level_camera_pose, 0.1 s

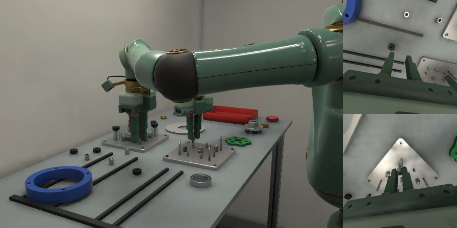R 69 319 1045, 0 100 0, 89 0 46, 12. L -86 278 897, 0 100 0, 46 0 89, 28. Base. Camera 1195, 0 24 97, 100 0 0
R517580511500600500589500546012 L478570474500600500546500589028 B500500500

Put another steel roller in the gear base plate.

R517581511500600500589500546000 L479569474
